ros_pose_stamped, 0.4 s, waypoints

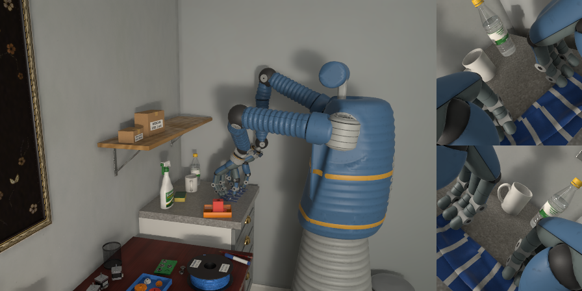R 590 -432 905, -1 0 -100, 99 11 -1, 40, tips 27 41 198, 37 108 199, 7 108 199, -22 109 193. L 606 -250 918, -11 4 -99, -94 31 11, 40, tips 26 -41 198, 37 -108 199, 7 -108 199, -22 -108 194. Camera 128 1709 1637, 26 -94 -21, -96 -27 0
right_pose: {position: {x: 0.5895, y: -0.4323, z: 0.9046}, orientation: {x: -0.669, y: -0.744, z: 0.004, w: 0.000}}
right_gripper: {position: 0.0405}
right_thumb: {thumb_x: 0.0266, thumb_y: 0.0415, thumb_z: 0.1978}
right_index: {index_x: 0.0369, index_y: 0.1076, index_z: 0.1994}
right_middle: {middle_x: 0.0072, middle_y: 0.1081, middle_z: 0.1993}
right_ring: {ring_x: -0.0218, ring_y: 0.1085, ring_z: 0.1933}
left_pose: {position: {x: 0.6064, y: -0.2497, z: 0.9181}, orientation: {x: 0.586, y: -0.808, z: -0.047, w: 0.033}}
left_gripper: {position: 0.0402}
left_thumb: {thumb_x: 0.0264, thumb_y: -0.0415, thumb_z: 0.1977}
left_index: {index_x: 0.0367, index_y: -0.1075, index_z: 0.1992}
left_middle: {middle_x: 0.0071, middle_y: -0.1077, middle_z: 0.1992}
left_ring: {ring_x: -0.0216, ring_y: -0.1084, ring_z: 0.1936}

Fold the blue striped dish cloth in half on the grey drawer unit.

right_pose: {position: {x: 0.5853, y: -0.4328, z: 0.9036}, orientation: {x: -0.669, y: -0.744, z: 0.002, w: -0.001}}
right_gripper: {position: 0.0304}
right_thumb: {thumb_x: 0.0266, thumb_y: 0.0465, thumb_z: 0.1978}
right_index: {index_x: 0.0369, index_y: 0.1036, index_z: 0.1994}
right_middle: {middle_x: 0.0072, middle_y: 0.1022, middle_z: 0.1993}
right_ring: {ring_x: -0.0218, ring_y: 0.1045, ring_z: 0.1933}
left_pose: {position: {x: 0.6061, y: -0.2493, z: 0.9143}, orientation: {x: 0.586, y: -0.808, z: -0.045, w: 0.035}}
left_gripper: {position: 0.0404}
left_thumb: {thumb_x: 0.0263, thumb_y: -0.0411, thumb_z: 0.1979}
left_index: {index_x: 0.0369, index_y: -0.1076, index_z: 0.1994}
